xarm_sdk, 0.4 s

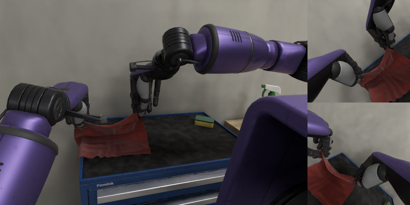R 764 360 132, 17 3 -98, 97 17 18, 0, tips 25 71 218, 38 93 221, 8 85 218, -22 88 213, -48 92 191. L 751 583 104, 53 -9 -84, -83 13 -54, 0, tips 26 -70 218, 37 -91 221, 7 -88 220, -22 -88 213, -48 -91 191. Camera 12 541 431, 90 -29 -32, -29 -96 5
right.set_servo_cartesian([763.8, 360.5, 132.0, 169.8, 0.2, 99.8])
right.set_gripper_position(0)
right.move_thumb(24.7, 70.9, 217.7)
right.move_index(37.8, 92.9, 221.2)
right.move_middle(7.7, 84.5, 217.7)
right.move_ring(-21.6, 88.4, 213.1)
right.move_little(-48.4, 91.8, 191.4)
left.set_servo_cartesian([751.3, 583.4, 103.8, -147.6, -0.2, -99.0])
left.set_gripper_position(0)
left.move_thumb(25.8, -70.0, 218.5)
left.move_index(37.4, -91.4, 220.9)
left.move_middle(6.9, -87.8, 219.7)
left.move_ring(-22.0, -88.0, 212.8)
left.move_little(-48.4, -91.5, 191.4)

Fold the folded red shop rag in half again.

right.set_servo_cartesian([753.9, 359.9, 143.6, 168.8, 0.4, 101.3])
right.move_thumb(28.6, 96.5, 208.2)
right.move_index(35.3, 73.6, 214.1)
right.move_middle(8.0, 80.8, 215.7)
right.move_ring(-21.6, 88.9, 213.1)
left.set_servo_cartesian([748.2, 584.2, 144.0, -157.0, -0.1, -99.6])
left.move_thumb(28.9, -98.1, 208.5)
left.move_index(35.3, -74.2, 214.7)
left.move_middle(7.6, -80.2, 216.0)
left.move_ring(-21.9, -88.0, 213.2)
